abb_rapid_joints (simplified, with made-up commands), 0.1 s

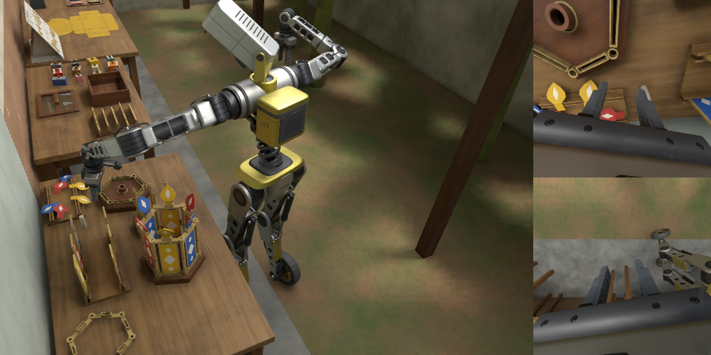R joints 55 83 -29 107 94 -116 -62, 345 -436 396, 0 0 -100, -100 9 0, 39. L joints 55 85 -85 80 85 -56 49, 347 584 113, 6 11 -99, -77 63 2, 45. Torso joints 476. Base. Camera -962 998 1233, 53 -56 -63, -69 -72 5
T_ROB_R: MoveAbsJ [55.1,82.7,-29.0,106.5,93.6,-116.3,-62.4], v10, fine, tool0;
T_ROB_R: g_MoveTo 38.9;
T_ROB_L: MoveAbsJ [55.2,85.1,-85.5,80.4,85.2,-55.7,49.0], v10, fine, tool0;
T_ROB_L: g_MoveTo 44.9;
Set_torso [475.5];
Set_base [0.0,0.0,0.0];

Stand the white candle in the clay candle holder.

T_ROB_L: MoveAbsJ [54.2,86.2,-85.2,76.9,86.0,-54.2,52.9], v200, fine, tool0;
